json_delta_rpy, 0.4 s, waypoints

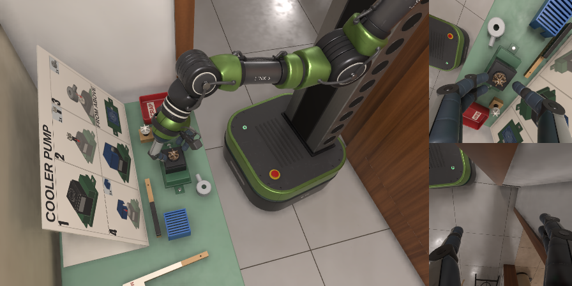R 453 -357 714, 0 0 -100, 100 0 0, 126, tips 0 -75 146, 12 74 147, -12 74 147. L 631 163 879, 0 0 -100, 96 27 0, 40, tips 0 29 145, 12 -28 146, -12 -28 146. Camera 780 554 1624, -29 -42 -86, -89 45 8

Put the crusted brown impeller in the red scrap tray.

{"right": {"position": {"x": 0.0, "y": 0.2, "z": 0.0}, "rotation": {"roll": 0.0, "pitch": -0.1, "yaw": 0.0}}, "left": {"position": {"x": 0.7, "y": -0.9, "z": -16.0}, "rotation": {"roll": 0.1, "pitch": 0.0, "yaw": 2.4}, "grip": 0.29, "thumb": {"thumb_x": 0.0, "thumb_y": -3.1, "thumb_z": -0.6}, "index": {"index_x": 0.0, "index_y": 3.1, "index_z": -0.6}, "middle": {"middle_x": 0.0, "middle_y": 3.1, "middle_z": -0.6}}}
